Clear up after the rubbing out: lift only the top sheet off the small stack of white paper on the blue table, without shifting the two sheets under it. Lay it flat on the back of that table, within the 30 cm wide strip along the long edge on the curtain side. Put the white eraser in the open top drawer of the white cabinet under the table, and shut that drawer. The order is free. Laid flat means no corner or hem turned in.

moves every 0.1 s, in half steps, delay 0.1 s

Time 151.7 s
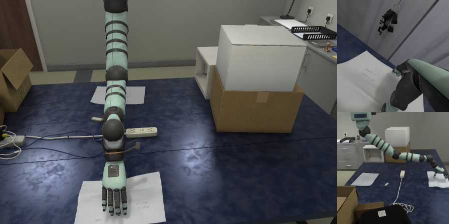C533 R462686401500600499512499401096t515491624i525601626m505604625r484604622l461598605e447626511

R500476484t500502500i500502499r500499500
R500478484t500500499i500502499m500496500r500499500
R500488491i500503498
Ri500503498
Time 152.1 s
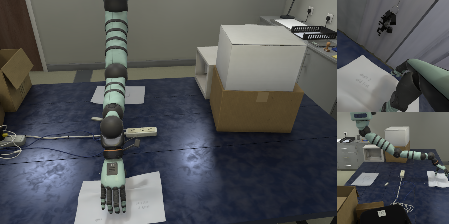C533 R462681398500600499512499401087t515496625i525596627m505600625r484600622l462595607e447622507

hold
hold
R503512501i500504498
R503522501i500504498
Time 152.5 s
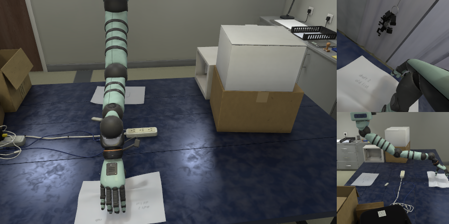C533 R462681398500600499512499401087t515495624i525595627m505599625r485599622l462595607e447622507

R503526501i500504498
R503526501i500504498
R503526501i500504498
R503526501i500504498
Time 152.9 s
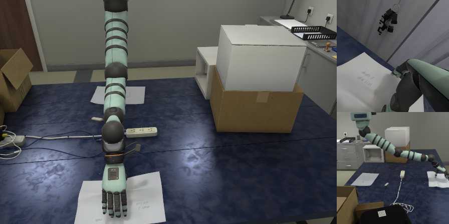C533 R463687398500600499512499401087t515495624i525595627m505599625r485599622l462595607e448620506

R502520499i500505498
R502516499
R501514502
R500510500
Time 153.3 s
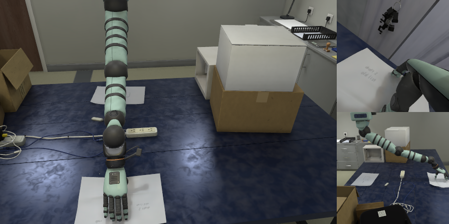C533 R463692398500600499512499401087t515495624i525595627m505599625r485599622l462595607e448617504

R500506500
Ri501505497
R500506504i501506496
hold
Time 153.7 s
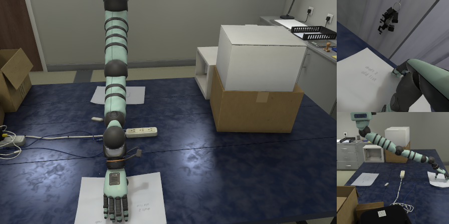C533 R463692398500600498512498401089t515495624i525598626m505599625r485599622l462595607e448616504

Ri500502498
Ri500499501
Ri500498502
Rm500499500
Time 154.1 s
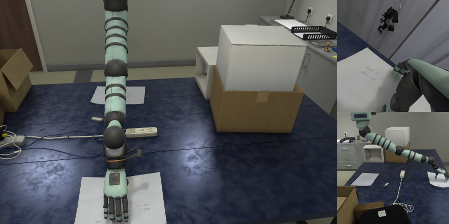C533 R463692398500600498512498401090t515495624i525600624m505599625r485599622l462595607e448616504

Rt500500501
Rt500502500i500497500m500498500r500499500l500499500
R498504505t500505500i500498500m500499500r500495500l500498501
R498504508t500509501i500497501m500498501r501494500l501498501
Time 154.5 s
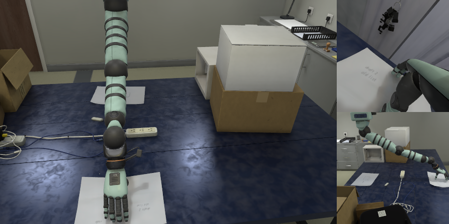C533 R463692398500600499512499401087t515495625i525597625m505598625r485599622l462593607e448616504

R498504508t500512501i500496501m500497500l500499500
R499504507t500511501i500495501m500495500r500497500
R499506507l500499500
R499506507t500508500i500497500r500498500l500499501
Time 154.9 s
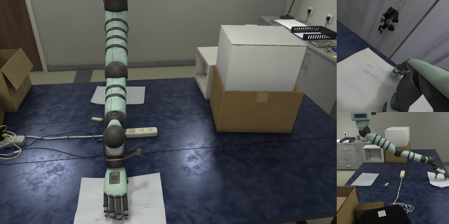C533 R463692399500600499512499401077t515502625i525593626m505595625r485593622l463591608e448619506

Rt501508500i500497500m500498500r500497500l500498501
Rt501508500i500497500m500498500
R499506503t501508500i500497500m500497500r500497500l501497501
Rt500506500m500497500r500497500
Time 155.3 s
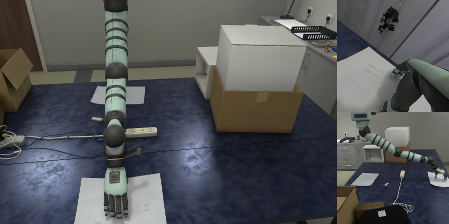C533 R463692400500600499512499401070t515506625i524590626m505593625r485590622l463590609e448621506

Rt500503500i500499499r500497500l501497501
Rt500502500m500498500r500497500l501497500
Rt500501500r500497500
R499500503r500497500l500498500
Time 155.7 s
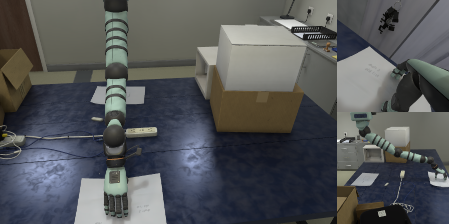C533 R463692400500600499512499401067t515507625i524588626m505590625r486586622l464585610e448621507

R499488503m500499500l500499500
R500474500r500498500
R500468500m500499500l500499500
R498468508497500499500t500495500i500502500m500502500r499507500l499507499
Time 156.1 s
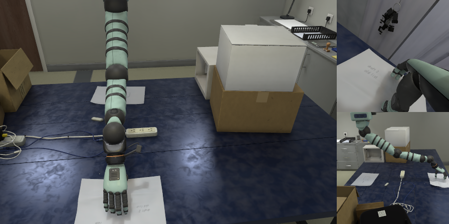C533 R463688400500600499512499401065t515508625i524589625m505589625r486584622l464584610e448623508

R496468521491500500500t500493500i500503500m500503500r499509500l498508499
R492466530486500499500i500503500
R490462540482498496500
R489460545480498497500
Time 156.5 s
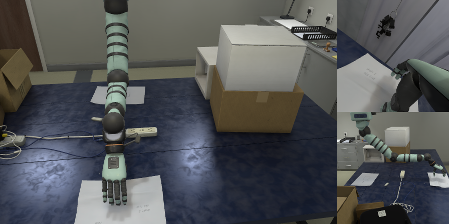C533 R462681405501600491512491401074t515502625i525591625m505592625r485592622l463590609e447633516

R488460548480498497500
R491464542480498497500
R493472532485500497500
R496482521490500499500
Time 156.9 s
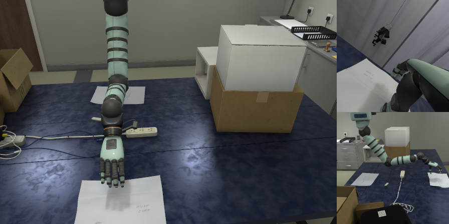C533 R460672414503597475513475404075t515501625i525592625m505592625r485592622l463590609e444646531

R498490508
hold
hold
hold
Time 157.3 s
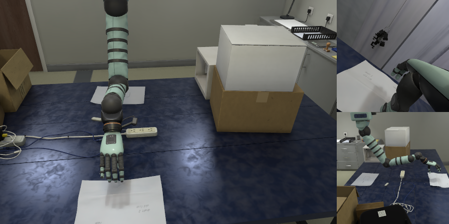C533 R459670416503596473513472405075t515501625i525592625m505592625r485592622l463590609e443649535

B498500500
B493499500
B485498500
B476497500
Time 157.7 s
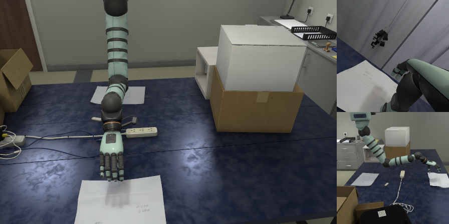C533 R459670417503596473513472405075t515501625i525592625m505592625r485592622l463590609e443648536

B468496500
B461494501
B454493501
B448493501
